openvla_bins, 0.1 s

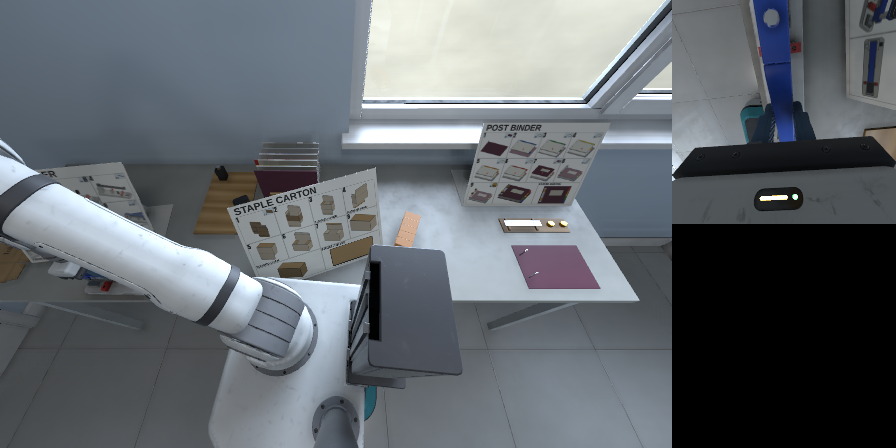R -650 131 715, 0 53 85, 3 -85 53, 22. Base. Head -85 58. Camera 793, 0 -53 -85

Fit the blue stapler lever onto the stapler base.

128 129 129 128 127 126 0 128 128 128 128 128
